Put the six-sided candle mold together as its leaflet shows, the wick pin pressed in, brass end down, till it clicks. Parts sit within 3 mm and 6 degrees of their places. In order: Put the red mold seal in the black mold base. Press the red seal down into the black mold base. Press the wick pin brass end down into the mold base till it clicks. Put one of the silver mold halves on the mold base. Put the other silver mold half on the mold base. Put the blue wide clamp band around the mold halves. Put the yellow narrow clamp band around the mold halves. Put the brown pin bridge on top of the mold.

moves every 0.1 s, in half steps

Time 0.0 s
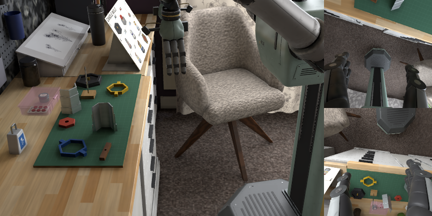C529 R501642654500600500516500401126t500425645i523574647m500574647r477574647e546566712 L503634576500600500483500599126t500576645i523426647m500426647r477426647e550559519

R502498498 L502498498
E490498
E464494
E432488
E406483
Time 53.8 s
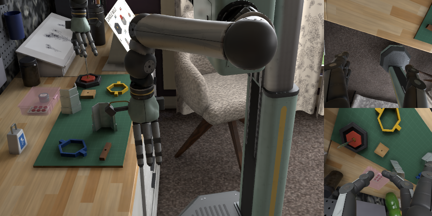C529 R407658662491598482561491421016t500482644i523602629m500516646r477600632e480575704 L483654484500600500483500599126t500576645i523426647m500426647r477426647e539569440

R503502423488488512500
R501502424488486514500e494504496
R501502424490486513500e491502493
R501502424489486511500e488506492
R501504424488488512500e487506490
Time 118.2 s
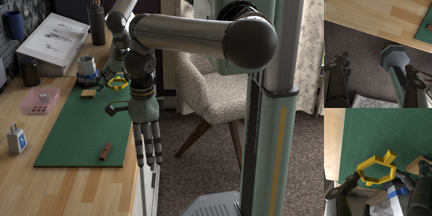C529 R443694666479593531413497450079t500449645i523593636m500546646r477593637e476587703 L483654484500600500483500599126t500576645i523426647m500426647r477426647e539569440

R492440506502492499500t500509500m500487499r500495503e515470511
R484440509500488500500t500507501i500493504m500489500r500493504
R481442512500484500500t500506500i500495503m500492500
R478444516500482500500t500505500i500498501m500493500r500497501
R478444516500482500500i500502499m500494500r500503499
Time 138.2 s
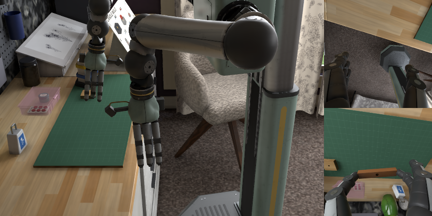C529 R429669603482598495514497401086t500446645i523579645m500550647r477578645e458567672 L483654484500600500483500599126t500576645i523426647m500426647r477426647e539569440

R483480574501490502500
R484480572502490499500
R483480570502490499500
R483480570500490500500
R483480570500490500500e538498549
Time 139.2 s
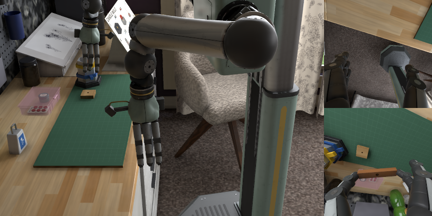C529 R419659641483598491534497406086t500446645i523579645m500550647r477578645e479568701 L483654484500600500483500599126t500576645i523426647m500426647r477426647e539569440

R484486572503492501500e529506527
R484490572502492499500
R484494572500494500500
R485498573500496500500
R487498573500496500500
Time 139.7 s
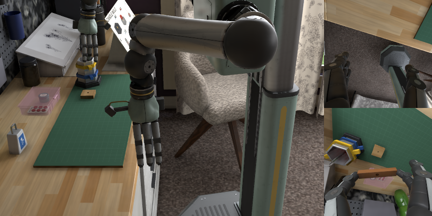C529 R414657661484598490540497408086t500446645i523579645m500550647r477578645e486572708 L483654484500600500483500599126t500576645i523426647m500426647r477426647e539569440

R487496573501494502500
R486498571501494502500e513504510
R485498569502496499500
R485498567502496499500
R487500564500496500500e502518506
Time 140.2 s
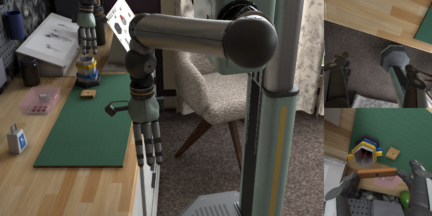C529 R409656680484598490544498410086t500446645i523579645m500550647r477578645e490574711 L483654484500600500483500599126t500576645i523426647m500426647r477426647e539568440

R490502554501496502500
R493506542
R497512523
R501516508
R502510499
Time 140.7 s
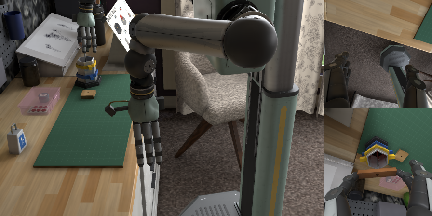C529 R407660690484598489546498411086t500446645i523579645m500550647r477578645e490577712 L483654484500600500483500599126t500576645i523426647m500426647r477426647e539569440

hold
hold
R502498499500498500500
hold
R502498499500500500500
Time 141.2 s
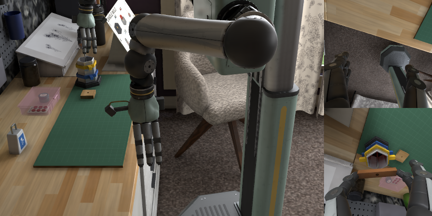C529 R407660690484598489547498412086t500446645i523579645m500550647r477578645e490577712 L483654484500600500483500599126t500576645i523426647m500426647r477426647e539569440

hold
R504500498
R504502498
R504504498
R504506498
R504508498
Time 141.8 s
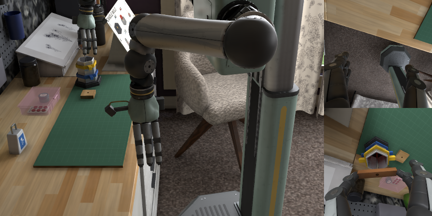C529 R408661689484598489547498412086t500446645i523579645m500550647r477578645e490578712 L483654484500600500483500599126t500576645i523426647m500426647r477426647e539569440

R504508498
hold
R502502499e498510501
hold
R503500501
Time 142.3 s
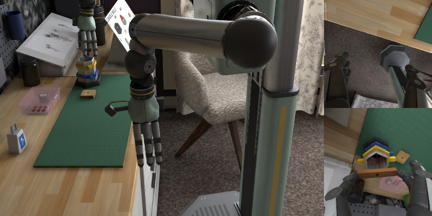C529 R408663689484598489547498412086t500446645i523579645m500550647r477578645e490580712 L483654484500600500483500599126t500576645i523426647m500426647r477426647e539569440

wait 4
R504498498
R503498497
hold
hold
hold
R502500499
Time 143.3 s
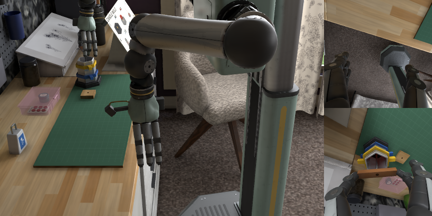C529 R408663689484598489547498412086t500446645i523579645m500550647r477578645e490580712 L483654484500600500483500599126t500576645i523426647m500426647r477426647e539569440

R503502501
R503506501
R503508501
R502510499
R504510498
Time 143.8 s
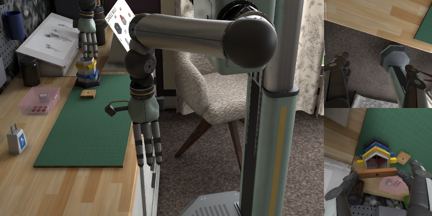C529 R408666689484598489547498412086t500446645i523579645m500550647r477578645e490580712 L483654484500600500483500599126t500576645i523426647m500426647r477426647e539569440

R504508498
R503506501
R503504501
R502502499
hold
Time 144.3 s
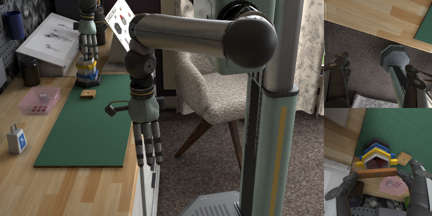C529 R408668689484598489547498412086t500446645i523579645m500550647r477578645e490581712 L483654484500600500483500599126t500576645i523426647m500426647r477426647e539569440

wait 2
R502500499
R502502499
R504504498
R504506500
R503508501
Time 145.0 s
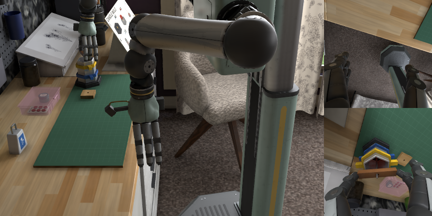C529 R408669689484598489547498412086t500446645i523579645m500550647r477578645e490581712 L483654484500600500483500599126t500576645i523426647m500426647r477426647e539569440

R502508499
R501506497
R502504499
R502504499
R502504499
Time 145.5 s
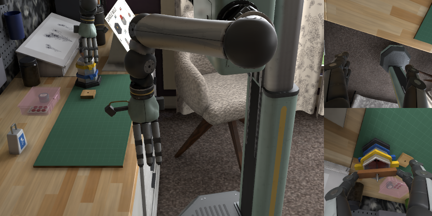C529 R408671689484598489547498412086t500446645i523579645m500550647r477578645e489582712 L483654484500600500483500599126t500576645i523426647m500426647r477426647e539569440

R502502499
R503500501e495510498
hold
hold
R502498499
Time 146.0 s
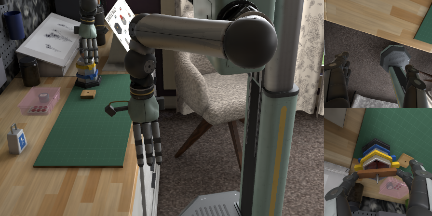C529 R408672689484598489547498412086t500446645i523579645m500550647r477578645e489583712 L483654484500600500483500599126t500576645i523426647m500426647r477426647e539569440

hold
Rt500511500i500499500m500483500
Rt500504500m500494500
Rt500499500i500501500m500501500
Ri500501500
Rt500499500
Rt500499500m500501500
Rt500497501m500503500
Rt500492501i500508496m500508500r500508496
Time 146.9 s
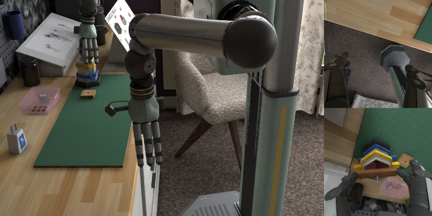C529 R408672689484598489547498412092t500443645i523579645m500553647r477578645e489583712 L483654484500600500483500599126t500576645i523426647m500426647r477426647e539569440

Rt500491501i500513492m500510500r500516491
Rt500493500i500514492m500507500r500517490
Ri500512492r500515490
Rt500499500i500511491r500511492
Rt500501500i500506495
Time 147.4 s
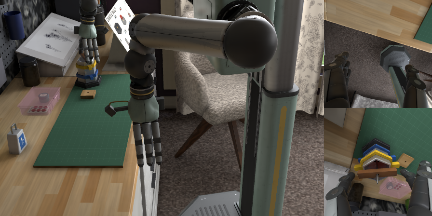C529 R408672689484598489547498412109t500434645i523596635m500561647r477597634e489583712 L483654484500600500483500599126t500576645i523426647m500426647r477426647e539569440

Rt500502500r500504497
hold
R502496499t500498500i500504497m500504500r500501499
R502490499t500494500i500504496m500507500
R502484499t500491500m500510500
R504476498t500492500i500503497m500508500
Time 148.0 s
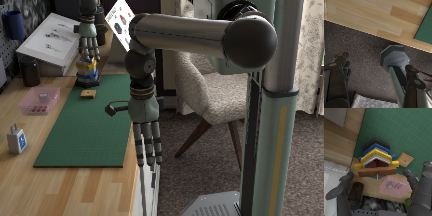C529 R408670689484598489547498412120t500430645i523600631m500568647r477601630e490583713 L483654484500600500483500599126t500576645i523426647m500426647r477426647e539569440

R504470498
R502464499
R500462500
R502466499
R502468499
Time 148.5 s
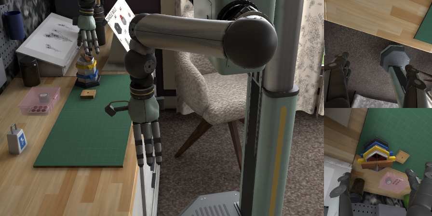C529 R408662689484598489547498412126t500425645i523602629m500573647r477601630e490581713 L483654484500600500483500599126t500576645i523426647m500426647r477426647e539569440

R502470499
R502474499
R502480499
R502486499
R502492499
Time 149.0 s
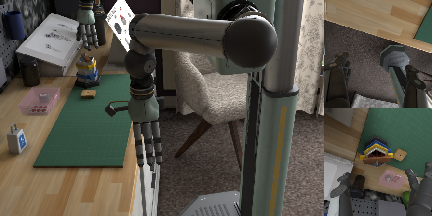C529 R408656689484598489547498412126t500425645i523602629m500573647r477601630e490579712 L483654484500600500483500599126t500576645i523426647m500426647r477426647e539569440

hold
hold
R512494488
R524488475
R537482463
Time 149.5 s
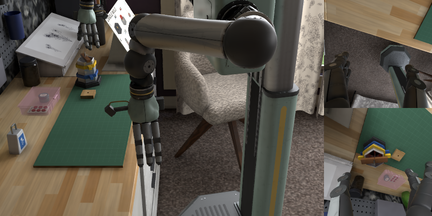C529 R409655688484598489546498411126t500425645i523602629m500573647r477601630e492580713 L483654484500600500483500599126t500576645i523426647m500426647r477426647e539569440

R545478453
R549476447
R550476443
R552476442e513490505
R551476444e512482504
